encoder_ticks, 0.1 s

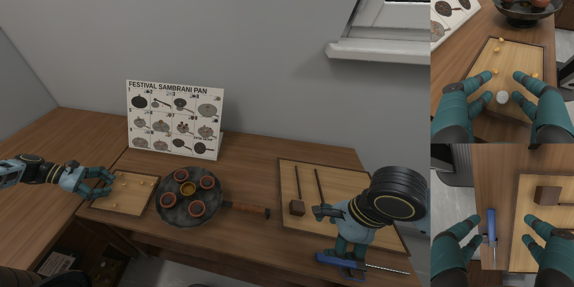R joints 54 75 -62 137 79 -91 57, 334 -246 105, 0 0 -100, 100 4 0, 66, tips 19 -41 132, 19 41 131, -19 41 131, -19 -41 131. L joints 91 87 -132 69 165 -73 -35, 371 468 39, 25 -77 -59, -95 -31 0, 31, tips 19 24 131, 19 -24 131, -19 -23 131, -19 24 131. Torso joints 640. Base. Head 12 45. Camera 132 18 582, 69 15 -71, 21 -98 0
2658,2905,1346,3611,2943,1008,2698,66,19,-41,132,19,41,131,-19,41,131,-19,-41,131,3084,3043,542,2828,3922,1212,1645,31,19,24,131,19,-24,131,-19,-23,131,-19,24,131,640,0,0,2048,2185,2559

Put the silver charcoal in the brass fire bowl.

2658,2905,1346,3611,2943,1008,2698,66,19,-41,132,19,41,131,-19,42,131,-19,-42,131,3082,3041,542,2828,3924,1214,1644,31,19,24,131,19,-24,131,-19,-23,131,-19,24,131,640,0,0,2048,2185,2559
